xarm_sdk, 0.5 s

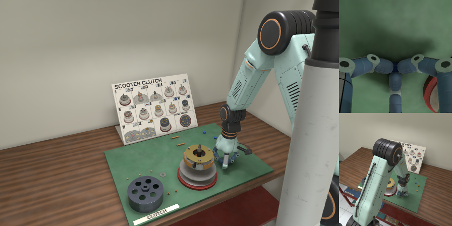R 380 -54 16, 0 0 -100, 14 99 0, 8, tips 0 -13 132, 10 6 132, -10 6 132. Base. Camera -172 471 654, 79 -38 -48, -42 -91 1
arm.set_servo_cartesian([379.7, -53.7, 15.5, -179.9, 0.0, 171.7])
arm.set_gripper_position(50)
arm.move_thumb(0.0, -12.6, 131.8)
arm.move_index(10.5, 6.1, 131.9)
arm.move_middle(-10.4, 5.7, 131.8)
base.move(0.0, 0.0, 0.0)

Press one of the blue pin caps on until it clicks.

arm.set_servo_cartesian([374.6, -41.3, 71.9, -179.9, 0.0, 171.7])
arm.set_gripper_position(0)
arm.move_thumb(0.0, -7.4, 129.0)
arm.move_index(3.5, 2.2, 128.1)
arm.move_middle(-3.4, 1.8, 128.1)
base.move(-0.1, 0.0, 0.0)
